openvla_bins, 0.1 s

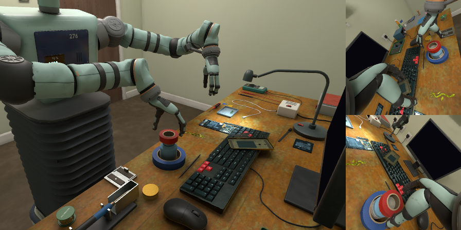R -15 46 680, -4 90 43, 96 15 -23, 75, tips 12 -4 105, 18 83 106, 3 83 105. L 131 -97 787, -6 85 52, -24 -52 82, 50, tips 12 -8 105, 17 -71 105, 3 -71 105. Camera 456, 4 -90 -43

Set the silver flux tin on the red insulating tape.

125 134 113 128 127 127 222 128 131 128 128 125 128 128 125 128 128 128 128 128 128 128 160 128 128 128 128 128 128 128 128 128
